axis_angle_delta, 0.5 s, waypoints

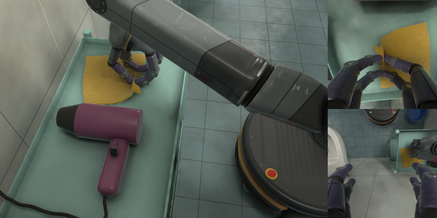R 730 -10 1101, 0 0 -100, 0 100 0, 151, tips 22 -87 176, 22 87 176, -22 87 176, -22 -87 176. L 683 212 821, 7 -1 -100, 100 -7 7, 1, tips 22 13 173, 22 -8 171, -22 -7 171, -22 7 171. Camera 538 698 1356, 9 -58 -81, -99 -15 -1

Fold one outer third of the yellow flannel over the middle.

right position: 0.0 0.0 0.0
left position: 0.3 0.0 -0.2; rotation: 0.10 -0.99 -0.01 0.8; gripper: 0.0; thumb: 0.0 -1.9 -0.8; index: 0.0 2.4 -1.2; middle: 0.0 2.3 -1.1; ring: 0.0 -2.1 -1.1
